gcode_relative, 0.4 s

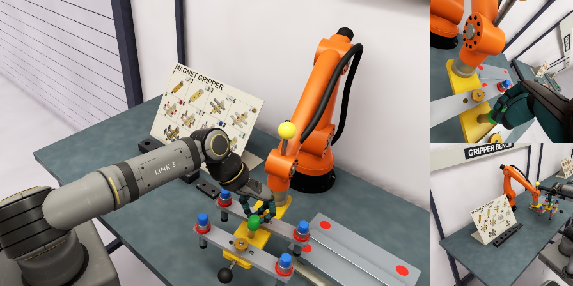R 466 -230 207, -3 0 -100, 77 -64 -2, 6, tips 13 29 103, 17 42 103, 3 53 106. Base. Camera 105 -602 782, 45 67 -60, 83 -55 1

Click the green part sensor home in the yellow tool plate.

G91 G1 X0.0 Y0.0 Z0.0 A0.0 B0.0 C0.0 S45.1
M100 (thumb) -1.8 -28.9 4.0
M100 (index) 0.8 26.5 2.6
M100 (middle) -0.1 21.2 2.1
